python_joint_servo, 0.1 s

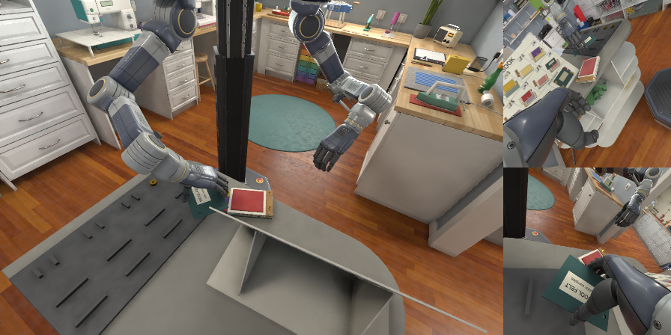R joints 48 56 -77 73 91 -88 -83, 458 -176 76, -4 0 -100, -24 97 1, 96, tips 15 -9 124, 21 104 125, 4 104 126, -13 103 122, -28 97 106. L joints 80 44 -82 102 76 -82 -54, 404 230 104, 0 0 -100, -37 93 0, 41, tips 15 -19 124, 21 -75 125, 4 -74 125, -12 -75 121, -28 -76 109. Torso joints 568. Base. Camera 901 -167 597, -70 20 -69, 21 97 7
right.servo_j([0.832, 0.971, -1.350, 1.265, 1.588, -1.527, -1.448])
right.gripper.move(0.096)
right.move_thumb(0.015, -0.009, 0.124)
right.move_index(0.021, 0.104, 0.125)
right.move_middle(0.004, 0.104, 0.126)
right.move_ring(-0.013, 0.103, 0.122)
right.move_little(-0.028, 0.097, 0.106)
left.servo_j([1.403, 0.773, -1.436, 1.779, 1.318, -1.427, -0.946])
left.gripper.move(0.041)
left.move_thumb(0.015, -0.019, 0.124)
left.move_index(0.021, -0.075, 0.125)
left.move_middle(0.004, -0.074, 0.125)
left.move_ring(-0.012, -0.075, 0.121)
left.move_little(-0.028, -0.076, 0.109)
torso.move(0.568)
base.move(0.000, 0.000, 0.000)

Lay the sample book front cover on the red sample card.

right.servo_j([0.732, 0.993, -1.349, 1.215, 1.611, -1.585, -1.540])
right.gripper.move(0.082)
right.move_thumb(0.013, -0.001, 0.126)
right.move_index(0.021, 0.100, 0.126)
right.move_middle(0.004, 0.102, 0.126)
right.move_ring(-0.013, 0.101, 0.123)
left.gripper.move(0.040)
left.move_index(0.021, -0.074, 0.125)
